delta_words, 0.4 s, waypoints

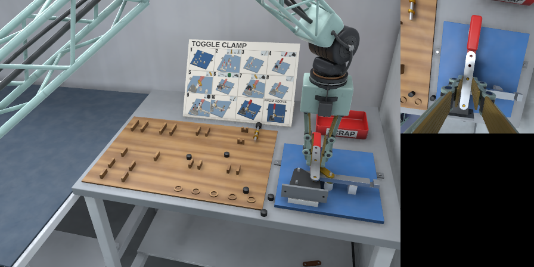R 293 655 834, 0 100 0, 96 0 -27, 24. Base. Camera 744, -3 55 83, 100 6 0

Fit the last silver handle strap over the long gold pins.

R down 9 tipaway 0 close 24
